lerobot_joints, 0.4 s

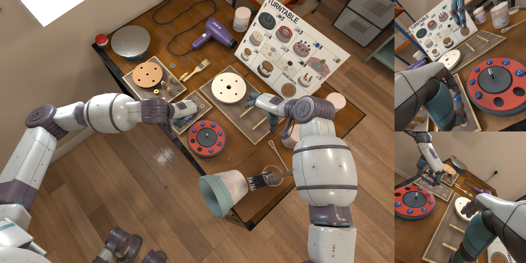R joints -50 137 88 72 117 -63 -44, 899 -215 904, 1 0 -100, 38 93 0, 119, tips 21 -14 151, 30 130 153, 6 130 154. L joints 99 38 -63 110 47 -79 44, 777 50 807, 0 0 -100, -94 34 -1, 6, tips 24 -39 133, 27 -75 135, 9 -54 84. Torso joints 279. Base. Camera 481 -184 1695, 29 18 -94, 51 -86 -1
{"right_j1.pos": -49.7, "right_j2.pos": 136.7, "right_j3.pos": 88.0, "right_j4.pos": 72.5, "right_j5.pos": 117.2, "right_j6.pos": -63.2, "right_j7.pos": -44.2, "right_grip.pos": 100, "right_thumb_x.pos": 21.1, "right_thumb_y.pos": -14.0, "right_thumb_z.pos": 151.3, "right_index_x.pos": 29.9, "right_index_y.pos": 130.0, "right_index_z.pos": 153.3, "right_middle_x.pos": 6.1, "right_middle_y.pos": 130.4, "right_middle_z.pos": 154.1, "left_j1.pos": 98.7, "left_j2.pos": 38.0, "left_j3.pos": -62.6, "left_j4.pos": 110.1, "left_j5.pos": 46.8, "left_j6.pos": -78.6, "left_j7.pos": 43.8, "left_grip.pos": 5, "left_thumb_x.pos": 23.9, "left_thumb_y.pos": -38.5, "left_thumb_z.pos": 133.0, "left_index_x.pos": 26.6, "left_index_y.pos": -74.9, "left_index_z.pos": 135.0, "left_middle_x.pos": 8.7, "left_middle_y.pos": -54.4, "left_middle_z.pos": 83.6, "t1.pos": 279.4, "forward.pos": 0.0, "left.pos": 0.0, "turn_left.pos": 0.0}

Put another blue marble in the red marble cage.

{"right_j1.pos": -49.8, "right_j2.pos": 136.7, "right_j3.pos": 88.0, "right_j4.pos": 72.5, "right_j5.pos": 117.2, "right_j6.pos": -63.1, "right_j7.pos": -44.2, "right_grip.pos": 100, "right_thumb_x.pos": 21.9, "right_thumb_y.pos": -14.0, "right_thumb_z.pos": 151.5, "right_index_x.pos": 29.9, "right_index_y.pos": 130.2, "right_index_z.pos": 153.8, "right_middle_x.pos": 6.0, "right_middle_y.pos": 130.2, "right_middle_z.pos": 154.1, "left_j1.pos": 98.2, "left_j2.pos": 35.1, "left_j3.pos": -63.6, "left_j4.pos": 114.5, "left_j5.pos": 42.3, "left_j6.pos": -85.3, "left_j7.pos": 53.0, "left_grip.pos": 0, "left_thumb_x.pos": 24.1, "left_thumb_y.pos": -41.3, "left_thumb_z.pos": 132.0, "left_index_x.pos": 26.5, "left_index_y.pos": -72.3, "left_index_z.pos": 134.0, "left_middle_x.pos": 8.6, "left_middle_y.pos": -54.3, "left_middle_z.pos": 84.3, "t1.pos": 279.6, "forward.pos": 0.0, "left.pos": 0.1, "turn_left.pos": 0.0}
